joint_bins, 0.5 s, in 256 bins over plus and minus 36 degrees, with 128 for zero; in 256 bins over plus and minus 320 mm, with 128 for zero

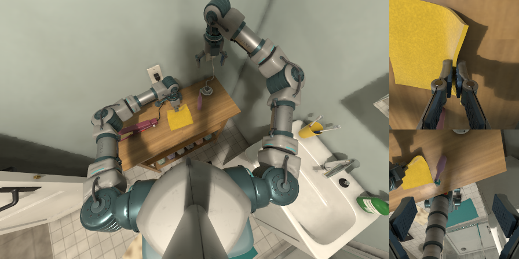R joints 98 27 -73 78 -89 111 -128, 553 -152 1155, 0 0 -100, 0 -100 0, 96. L joints 74 18 -86 81 -103 87 -12, 512 41 869, -5 -1 -100, 96 28 -5, 3. Torso joints 389. Base. Head -8 69. Camera 58 -9 1666, 35 -5 -93, -14 -99 0

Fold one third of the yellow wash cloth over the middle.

128 128 128 128 128 128 128 255 133 135 116 167 92 123 165 13 128 128 128 128 128 128
